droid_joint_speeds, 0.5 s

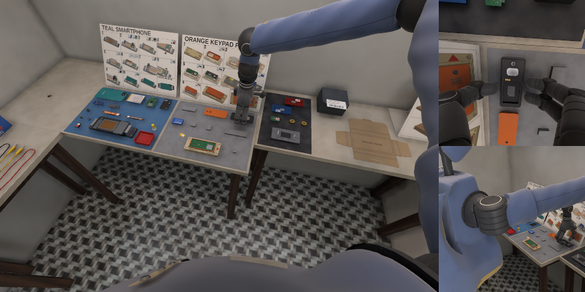R joints 97 28 -119 93 -64 4 -8, 805 -161 826, 0 0 -100, -95 31 0, 47, tips 0 -35 159, 15 34 160, -15 34 160. Torso joints 730. Base. Head -4 54. Camera 131 -10 1536, 58 -3 -81, -6 -100 0

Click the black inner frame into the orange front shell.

[-0.03, 0.00, 0.00, -0.01, 0.01, -0.02, -0.01, 0.73, 0.000, 0.008, 0.001, 0.000, -0.012, -0.001, 0.000, -0.010, 0.000, 0.000, 0.000, 0.000, 0.000, 0.00, 0.00]
